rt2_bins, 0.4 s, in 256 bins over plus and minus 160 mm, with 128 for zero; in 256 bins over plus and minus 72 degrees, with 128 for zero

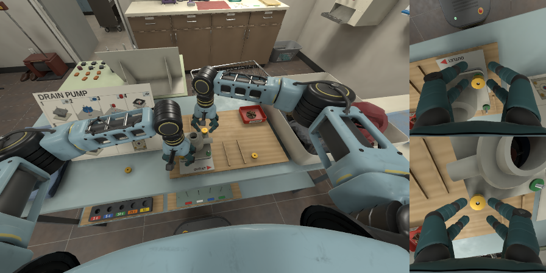R 504 -70 118, 0 1 -100, 24 97 1, 34, tips 19 -25 131, 19 25 131, -19 24 131, -19 -24 131. L 365 42 118, 1 0 -100, 24 97 0, 34, tips 19 25 131, 19 -25 131, -19 -25 131, -19 25 131. Base. Head -9 54. Camera 126 -11 583, 57 -9 -82, -15 -99 0

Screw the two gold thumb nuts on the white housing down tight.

0 128 130 128 128 128 145 177 128 128 128 128 128 128 128 128 128 128 128 128 128 126 128 128 128 144 178 128 128 128 128 128 128 128 128 128 128 128 128 128 128 128 128 128
